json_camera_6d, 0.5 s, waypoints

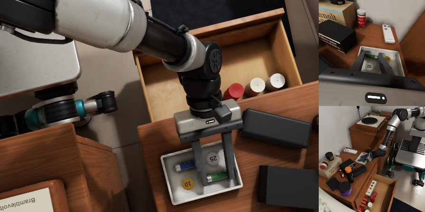R 126 152 802, 20 87 45, -97 24 -4, 49. Camera 1376, 0 -16 -99
{"arm": {"position": [0.126, 0.152, 0.802], "rotation": [0.147, 0.423, -0.894, -0.969, 0.243, -0.044], "gripper": 0.049}}

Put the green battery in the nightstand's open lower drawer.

{"arm": {"position": [0.126, 0.148, 0.779], "rotation": [0.147, 0.414, -0.898, -0.967, 0.252, -0.042], "gripper": 0.040}}
